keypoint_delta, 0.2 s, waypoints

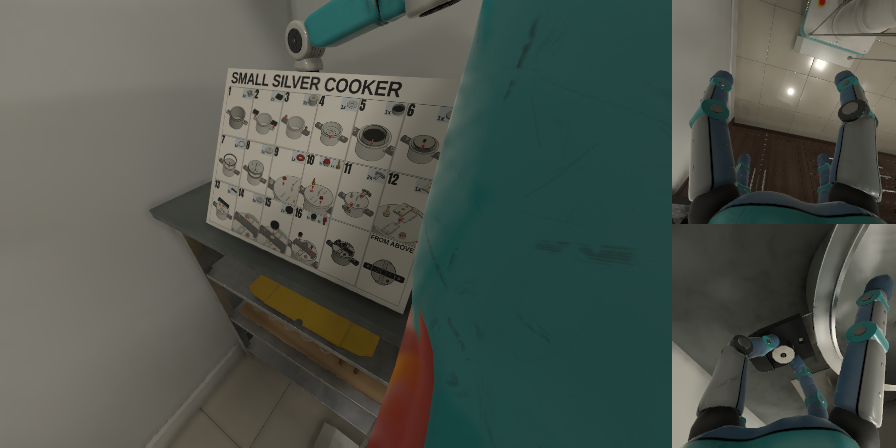R -65 200 641, 1 100 1, -17 1 -99, 19, tips 0 -17 123, 94 0 111, 0 16 123, -96 0 109. L -342 126 -232, 0 100 0, 87 0 50, 126, tips 0 73 123, 73 0 123, 0 -73 123, -73 0 123. Base. Head -60 38. Camera 293, 0 62 79, 100 0 0

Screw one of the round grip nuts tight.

R500500501502500480495500518t500516491i496500503m500478487r507500505 L500500500 B500500500 E501500
